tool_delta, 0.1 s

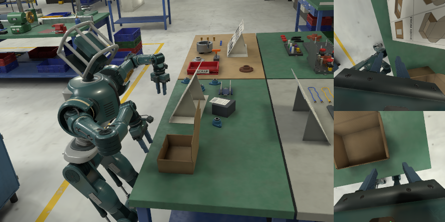R -156 827 1258, 34 94 -7, -19 0 -98, 70. L -94 774 1745, 1 100 -1, 79 -1 -61, 34. Base. Camera 986, -4 46 89, 100 8 0

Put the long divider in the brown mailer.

R500500500 L505494498501500497500 B500500500
